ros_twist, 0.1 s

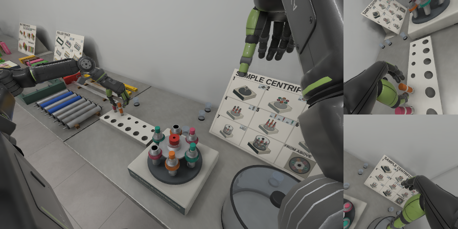R 520 -210 422, 0 0 -100, 100 0 0, 96, tips 15 -12 123, 21 106 124, 4 106 125, -13 107 122, -28 104 102. L 472 333 95, 0 0 -100, -60 80 0, 32, tips 15 -23 124, 23 -70 125, 6 -70 125, -10 -40 66, -21 -39 60. Base. Camera 164 -307 550, 57 54 -62, 67 -74 -3

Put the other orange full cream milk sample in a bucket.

right_twist: {linear: {x: 0.000, y: 0.000, z: 0.000}, angular: {x: 0.00, y: 0.00, z: 0.00}}
right_gripper: {position: 0.096}
right_thumb: {thumb_x: 0.000, thumb_y: 0.000, thumb_z: 0.000}
right_index: {index_x: 0.000, index_y: 0.000, index_z: 0.000}
right_middle: {middle_x: 0.000, middle_y: 0.000, middle_z: 0.000}
right_ring: {ring_x: 0.000, ring_y: 0.000, ring_z: 0.000}
right_little: {little_x: 0.000, little_y: 0.000, little_z: 0.000}
left_twist: {linear: {x: 0.000, y: 0.000, z: 0.000}, angular: {x: 0.00, y: 0.00, z: 0.00}}
left_gripper: {position: 0.023}
left_thumb: {thumb_x: -0.001, thumb_y: -0.025, thumb_z: 0.000}
left_index: {index_x: 0.000, index_y: 0.020, index_z: 0.000}
left_middle: {middle_x: 0.000, middle_y: 0.025, middle_z: 0.000}
left_ring: {ring_x: 0.000, ring_y: 0.000, ring_z: 0.000}
left_little: {little_x: 0.000, little_y: 0.000, little_z: 0.000}
cmd_vel: {linear: {x: 0.000, y: 0.000}, angular: {z: 0.00}}
